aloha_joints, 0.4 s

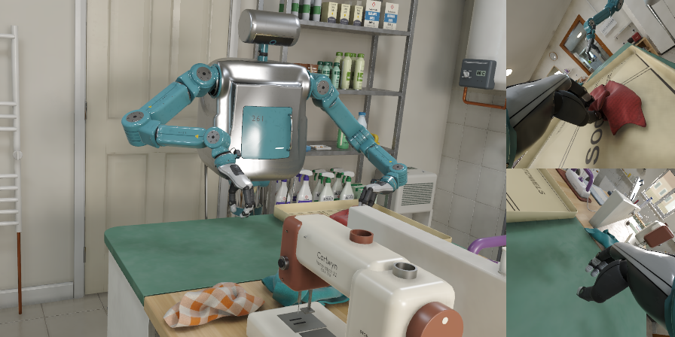R joints 35 55 -47 115 40 -61 34, 463 -249 958, 0 0 -100, 96 29 0, 36, tips 15 21 124, 21 72 126, 4 72 126. L joints 2 49 -14 87 -61 59 87, 382 271 894, 18 -46 -87, -31 81 -50, 4, tips 15 -36 125, 21 -58 125, 4 -53 126. Torso joints 404. Base. Camera 1827 -894 1417, -87 44 -21, 43 90 7
[0.032, 0.849, -0.242, 1.514, -1.059, 1.033, 1.516, 0.04, 0.015, -0.036, 0.125, 0.021, -0.058, 0.125, 0.004, -0.053, 0.126, 0.605, 0.968, -0.820, 1.999, 0.693, -1.067, 0.592, 0.37, 0.015, 0.021, 0.124, 0.021, 0.072, 0.126, 0.004, 0.072, 0.126, 0.404, 0.000, 0.000, 0.000]

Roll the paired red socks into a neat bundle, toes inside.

[0.021, 0.872, -0.231, 1.559, -1.053, 1.018, 1.543, 0.00, 0.015, -0.042, 0.125, 0.021, -0.049, 0.125, 0.004, -0.047, 0.125, 0.605, 0.968, -0.820, 1.999, 0.693, -1.067, 0.592, 0.37, 0.015, 0.021, 0.125, 0.021, 0.072, 0.126, 0.004, 0.072, 0.125, 0.404, 0.000, 0.000, 0.000]
